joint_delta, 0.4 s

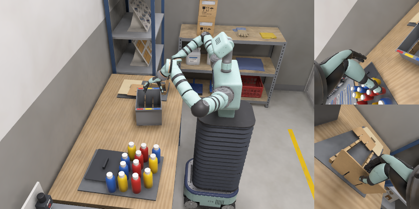R joints 84 96 -104 116 -128 42 -135, 441 -392 106, -10 1 -99, 99 -1 -10, 12, tips 13 27 105, 18 51 106, 3 52 106. L joints 96 87 -54 113 124 -107 85, 450 271 423, 0 0 -100, -100 0 0, 81, tips 13 10 103, 18 -89 104, 3 -90 105. Torso joints 303. Base. Camera 246 1574 1307, 11 -79 -60, -99 -13 -1

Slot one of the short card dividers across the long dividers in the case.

R500500500500500500500489t500506500i500491500m500492500 B500500500
